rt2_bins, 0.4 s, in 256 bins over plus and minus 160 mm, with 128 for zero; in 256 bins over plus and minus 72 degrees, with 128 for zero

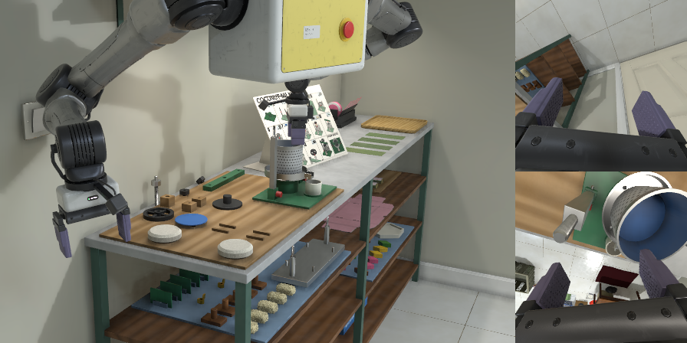R 352 -467 213, 0 -1 -100, 71 -70 1, 94. L 56 447 228, -1 -9 -100, 30 95 -9, 94. Base. Camera -874 1055 668, 65 -71 -28, -74 -67 2

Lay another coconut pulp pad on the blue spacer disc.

0 90 194 124 128 128 128 0 128 128 128 128 128 128 0 128 128 128
